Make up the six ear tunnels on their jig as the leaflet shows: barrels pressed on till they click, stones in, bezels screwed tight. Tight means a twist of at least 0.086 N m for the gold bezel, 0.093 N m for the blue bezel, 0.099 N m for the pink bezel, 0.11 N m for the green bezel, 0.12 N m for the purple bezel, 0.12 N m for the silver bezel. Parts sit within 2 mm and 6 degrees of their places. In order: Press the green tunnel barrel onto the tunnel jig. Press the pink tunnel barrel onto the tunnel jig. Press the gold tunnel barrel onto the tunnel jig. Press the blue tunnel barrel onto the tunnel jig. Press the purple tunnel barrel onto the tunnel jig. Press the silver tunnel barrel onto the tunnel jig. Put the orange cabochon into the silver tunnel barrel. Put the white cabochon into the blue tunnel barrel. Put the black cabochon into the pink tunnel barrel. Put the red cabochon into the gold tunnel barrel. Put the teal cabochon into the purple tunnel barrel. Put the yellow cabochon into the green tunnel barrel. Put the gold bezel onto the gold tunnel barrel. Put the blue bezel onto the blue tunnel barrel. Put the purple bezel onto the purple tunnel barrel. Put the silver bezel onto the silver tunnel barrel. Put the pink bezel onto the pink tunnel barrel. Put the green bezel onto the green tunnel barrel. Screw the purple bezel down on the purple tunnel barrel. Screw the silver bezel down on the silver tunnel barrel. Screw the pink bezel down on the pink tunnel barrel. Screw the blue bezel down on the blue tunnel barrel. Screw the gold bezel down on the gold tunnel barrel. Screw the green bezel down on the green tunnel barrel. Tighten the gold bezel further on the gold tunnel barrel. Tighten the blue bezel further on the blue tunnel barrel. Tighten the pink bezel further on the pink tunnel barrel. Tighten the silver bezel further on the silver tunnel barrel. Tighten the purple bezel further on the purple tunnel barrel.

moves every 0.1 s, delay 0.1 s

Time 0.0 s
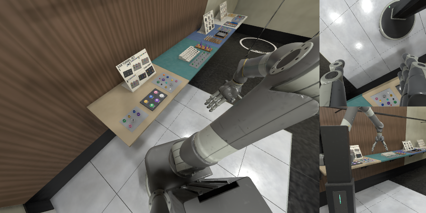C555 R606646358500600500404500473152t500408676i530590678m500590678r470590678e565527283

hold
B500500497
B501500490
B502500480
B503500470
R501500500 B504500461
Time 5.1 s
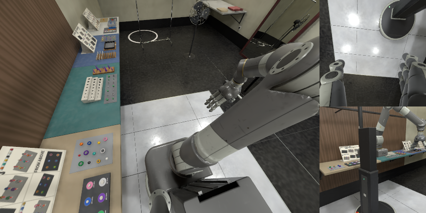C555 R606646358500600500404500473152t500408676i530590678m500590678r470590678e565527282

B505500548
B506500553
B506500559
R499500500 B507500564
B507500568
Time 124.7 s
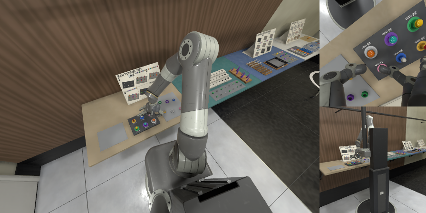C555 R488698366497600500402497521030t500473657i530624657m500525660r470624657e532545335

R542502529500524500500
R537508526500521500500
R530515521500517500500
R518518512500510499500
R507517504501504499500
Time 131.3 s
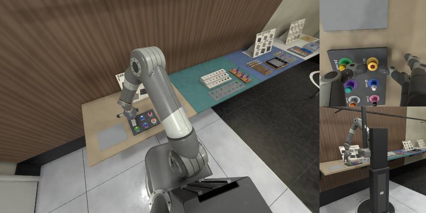C555 R442707358499600503463497593026t500474658i530595676m500523660r470596676e489554332

Ri500517490m500503500r500518489
Ri500515490r500516489
Ri500512491r500513490
Ri500510492
Rr500505496
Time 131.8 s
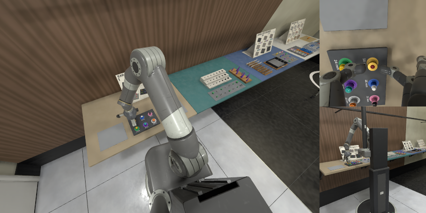C555 R442707358499600503463497593032t500471658i530620661m500527660r470621660e489554332

hold
hold
R500497500
R500493500
R500489500
R502486501
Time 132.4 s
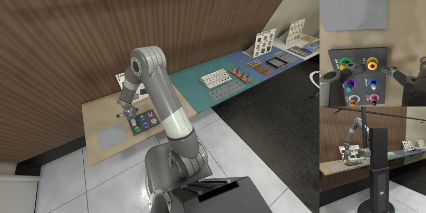C555 R442706358499600503463497593033t500471658i530624657m500527660r470625657e490553331

R512485508
R523487515500501500500
R534492522500502500500
R541497527500502500500
R544499529500503500500
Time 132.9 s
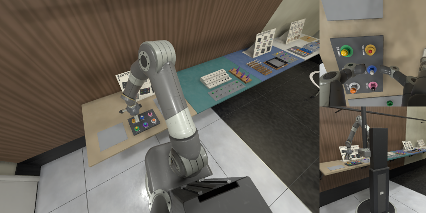C555 R451699364499600504464496593033t500471658i530624657m500527660r470625657e498548331

R545499529500503500500
R545500529500502500500e532502512
R544500530500502500500
R545500530500503500500
R545500529500503499500
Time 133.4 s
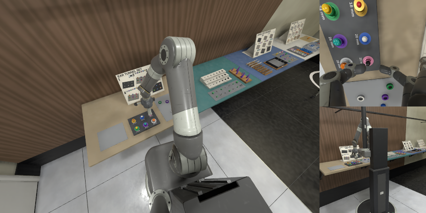C555 R476699380498600503469496595033t500471658i530624657m500527660r470625657e516548337

R544500529500503499500
R544500529500503500500
R544500529
R545500529500502500500
R544500528500503500500
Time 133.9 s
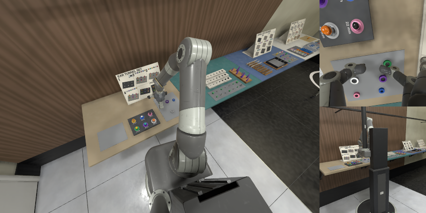C555 R501698397499600503473497596033t500471658i530624657m500527660r470625657e531551341

R544500529501503500500e526511506
R545500529501503499500e526513506
R544502528e523514507
R539508525500502500500
R532514521500502500500
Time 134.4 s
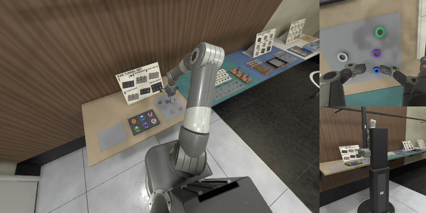C555 R526699412499600503478497597033t500471658i530624657m500527660r470625657e546558345

R519518513
R507517505
R502512501
R502507500
R502503500501501500500
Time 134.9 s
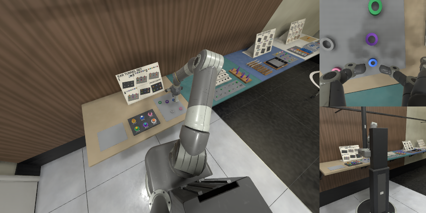C555 R536707419499600503480497598033t500471658i530624657m500527660r470625657e550567350

hold
hold
R499504501500499499500
R499509502
R499512501
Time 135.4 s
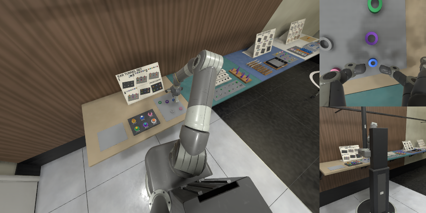C555 R536709419500600504480496598033t500471658i530624657m500527660r470625657e550568350

R499511500t500504500m500496500
R500507500t500505500m500495500
R500503501t500505500m500495500
Rt500504500m500495500
Rm500495500
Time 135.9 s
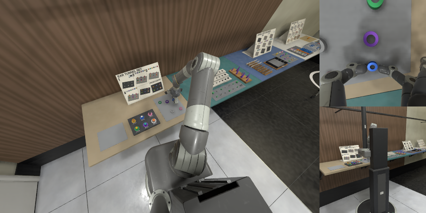C555 R536713419500600503480497598025t500475658i530624657m500523660r470625657e550571352

Rt500498500m500499500
Rt500500499i500499501m500497498r500499501
R500500499t500501498i500494505m500496497r500496503
Ri500493506r500494505
R500499500t500503499i500492506m500496499r500494505
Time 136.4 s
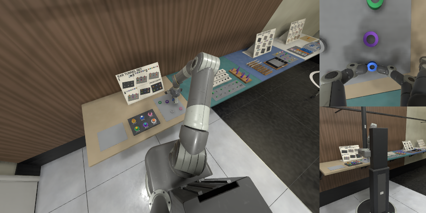C555 R536713419500600504480497598021t500475657i530621660m500519659r470622659e549571352

R500495500i500492506r500492506
R499489500t500503499i500492506m500495499r500492506
R496477498t500504499i500492505m500494498r500492506
R491468494t500505498i500492505m500493497r500492505
R479471485500501500500i500492505m500492497r500492505
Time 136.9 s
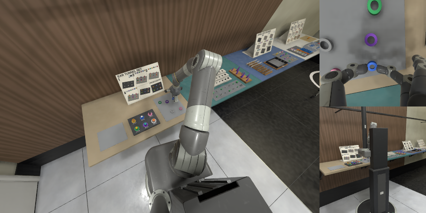C555 R534706418500600504480496598020t500476658i530609668m500519660r470611668e549567350

R467480477499502500500i500492505r500493504
R461490474499503500500i500492505r500492504
R459497473500503500500i500493504r500493504e479486492
R459500472500502500500i500495502r500494503
R459500471499502500500r500494503
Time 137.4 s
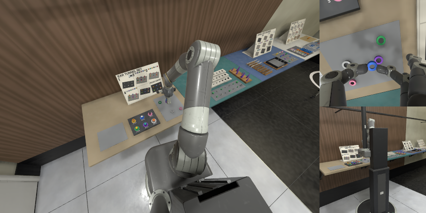C555 R515698405500600504484496599020t500476658i530598675m500519660r470600674e539554343

R458501471499503500500i500498501r500496501
R458501472499503500500
R459500472499502500500
R459500472500502501500
R459500471500503501500
